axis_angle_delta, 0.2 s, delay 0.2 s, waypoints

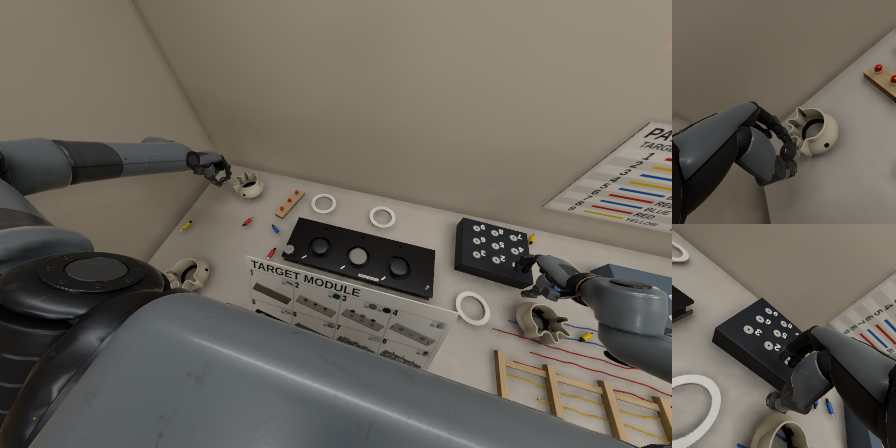R 451 -399 106, 0 1 -100, 100 2 0, 52, tips 17 12 124, 27 81 124, 6 81 125, -13 40 67. L 537 570 106, 1 0 -100, -100 3 -1, 14, tips 16 -24 123, 25 -65 125, 6 -45 64, -13 -42 57. Base. Head 17 57. Camera 117 21 688, 52 16 -84, 29 -96 0

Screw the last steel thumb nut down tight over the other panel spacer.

right position: 0.0 0.0 0.0; gripper: 5.2; thumb: 0.0 0.0 0.0; index: 0.0 0.0 0.0; middle: 0.0 0.0 0.0; ring: 0.0 0.0 0.0
left position: -2.5 -7.0 0.4; rotation: -0.01 0.02 -1.00 15.8; gripper: 0.1; thumb: 0.4 -1.7 -0.4; index: -0.1 1.7 -0.6; middle: 0.0 0.0 0.0; ring: 0.0 0.0 0.0
base: 0.0 0.0 0.0
head: -0.6 -0.2
